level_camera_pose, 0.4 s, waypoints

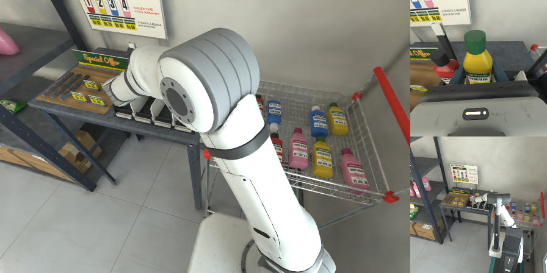R -202 406 612, 13 37 92, 99 -1 -14, 59. Base. Camera 1413, 0 79 61, 100 0 0
R449601403513537592599499486059 B500500500

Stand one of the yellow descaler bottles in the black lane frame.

R450608403513537592599499487048
